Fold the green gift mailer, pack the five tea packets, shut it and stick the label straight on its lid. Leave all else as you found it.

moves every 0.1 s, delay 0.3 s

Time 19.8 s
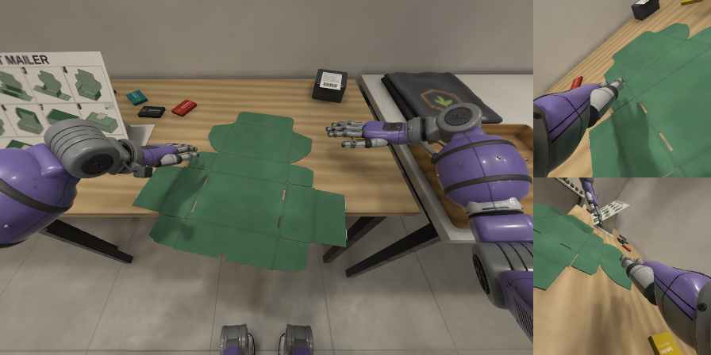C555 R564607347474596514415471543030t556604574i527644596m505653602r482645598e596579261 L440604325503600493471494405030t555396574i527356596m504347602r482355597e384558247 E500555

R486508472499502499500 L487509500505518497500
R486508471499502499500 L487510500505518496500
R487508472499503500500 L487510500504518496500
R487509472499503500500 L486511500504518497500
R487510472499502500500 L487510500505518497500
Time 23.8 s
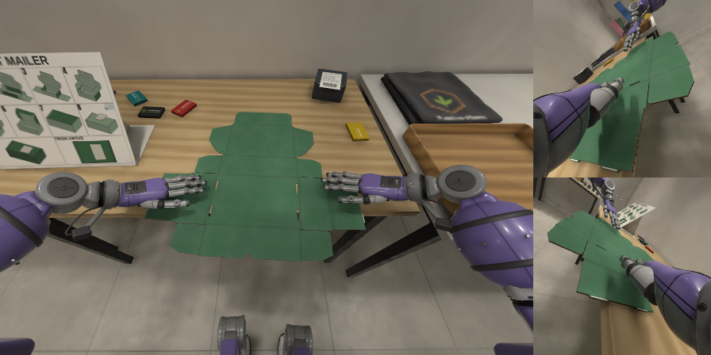C555 R561621317478597509411476538030t556604574i527643597m504653602r482644598e602582234 L436621314521597511413524457030t555396574i527356597m505347602r482355598e381557235 E500555

B498523487
B499515491
hold
hold
hold
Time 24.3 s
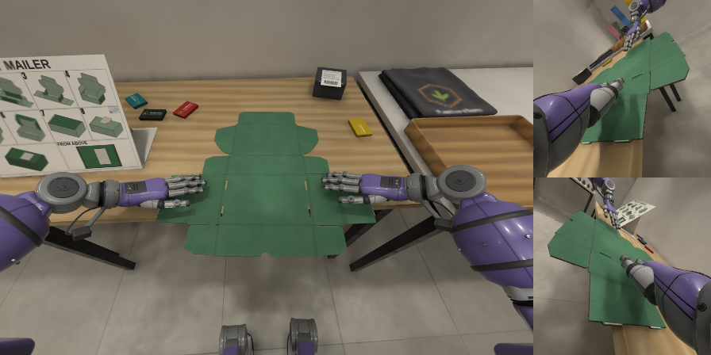C555 R562621317478597509411476539030t556604574i527643597m504653602r482644598e604582234 L437621314522597511413524457030t555396574i527356597m505347602r482355598e382557236 E500555

hold
hold
hold
hold
R506498519500500501500 L518500495502494502500
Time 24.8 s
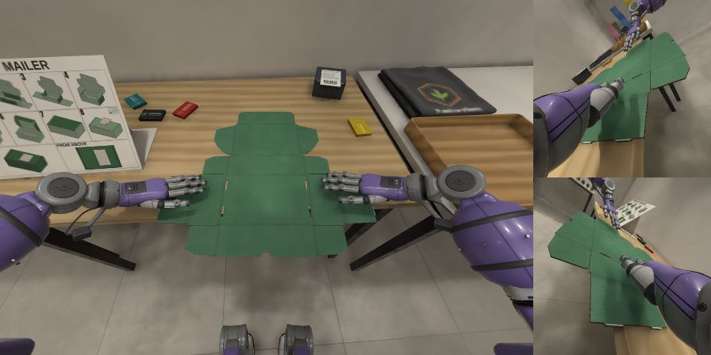C555 R562621317478597509411476538030t556604574i527643597m504653602r482644598e603582234 L437621314522597511413524457030t555396574i527356597m505347602r482355598e382557235 E500555

R511496537501501502500 L534499490505488504500
R512495542 L540497489506487504500
R511497535501501501500 L537495490506490503500
R510496532501501501500 L535495491505491502500e512529486
R511495538501501502500 L538497490505489503500e527553474
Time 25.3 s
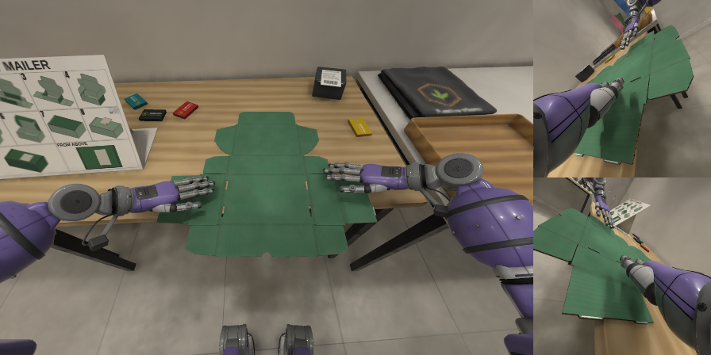C555 R564620327476597510412474539030t556604574i527643597m504653602r482644598e602582240 L445621312516597517417522449030t555396574i527356597m505347602r482355598e381555235 E500555

R512494546501501502500 L541498490506486504500e543567467
R514493551502501502500 L544497491508484505500e557568468
R514494550 L546497491508484506500e569563470
R509496533501501501500 L546496490508484506500e576553472
R504498514 L547496489507484505500
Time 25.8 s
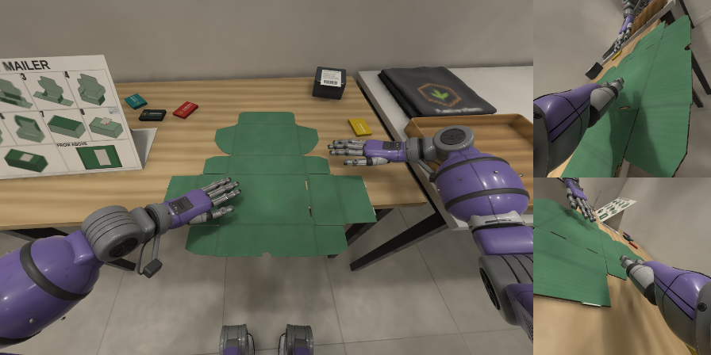C555 R571617350472595512413470540030t556604574i527643597m504653602r482645598e595576266 L467619307504595530429524433030t555396574i527356597m505347602r482355598e397579223 E500555

L546497489507485505500
L546498489507485506500e577518475
R500501500 L537510492506488505500e548508487
L525523495504493503500e517503500
L513525497502497502500e501501503
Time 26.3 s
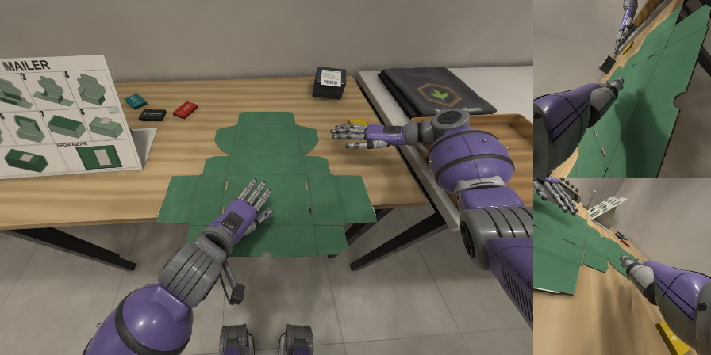C555 R573616359471595513414469540030t556604574i527643597m504653602r482645598e591571276 L488618302488591539447527420030t555396574i527356597m505347602r482355598e429598211 E500555

L505517499e498500501
L501509500e497500500
hold
L499502500t503501501
hold
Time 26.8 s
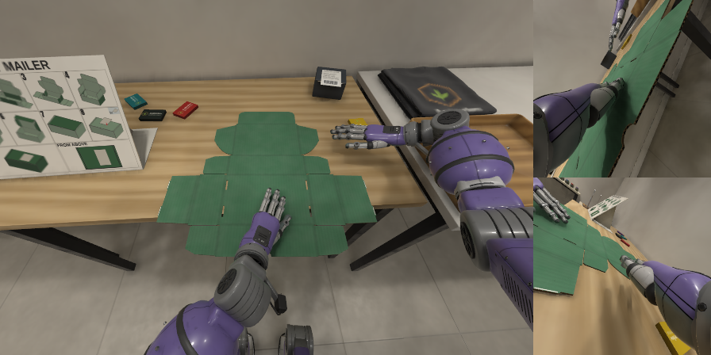C555 R573616359472595513414469540030t556604574i527643597m504653602r482645598e591571276 L497626300481589542454529416029t555396573i527356597m505347602r482355598e441600208 E500555

L499502500500500501500t502501502
L499504501505500501500
L499506502510500502500t502502502
L498507503513500502500t501502502
L498507504514500502500t503503503
